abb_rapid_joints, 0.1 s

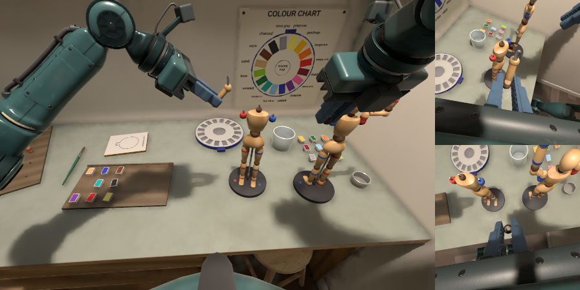R joints 97 54 -64 125 89 -103 64, 414 -203 354, 42 3 -91, 8 -100 0, 14. L joints 75 30 -50 100 91 -77 -12, 488 7 350, 17 -72 -67, -97 -23 0, 15. Torso joints 411. Base. Head 0 41. Camera 113 0 547, 75 0 -66, 0 -100 0
T_ROB_R: MoveAbsJ [97.1,54.3,-64.1,124.7,88.6,-103.3,63.9], vmax, fine, tool0;
T_ROB_R: g_MoveTo 13.6;
T_ROB_L: MoveAbsJ [74.8,30.0,-49.7,100.3,91.4,-77.1,-11.7], vmax, fine, tool0;
T_ROB_L: g_MoveTo 14.9;
Set_torso [410.7];
Set_base [0.0,0.0,0.0];
Set_head [-0.1,41.2];

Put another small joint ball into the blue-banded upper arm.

T_ROB_R: MoveAbsJ [97.1,54.4,-64.1,124.7,88.7,-103.3,63.9], vmax, fine, tool0;
T_ROB_R: g_MoveTo 0.0;
T_ROB_L: MoveAbsJ [75.6,24.6,-50.6,94.3,92.7,-77.5,-17.2], vmax, fine, tool0;
T_ROB_L: g_MoveTo 0.0;
Set_base [0.0,-0.1,0.0];
